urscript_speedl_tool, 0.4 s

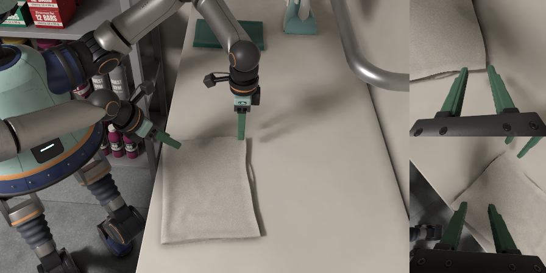R -87 724 641, 53 80 28, 63 -16 -76, 39. L 97 730 685, 4 100 -3, 10 3 99, 36. Camera 1692, 0 74 67, 100 0 0

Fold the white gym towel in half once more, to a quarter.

speedl(in_tool([0.010, -0.069, 0.013, 0.09, 0.06, 0.42]), a=5) # right
rq_move(132) # right
speedl(in_tool([-0.007, 0.000, 0.008, -0.09, -0.11, -0.39]), a=5) # left
rq_move(140) # left
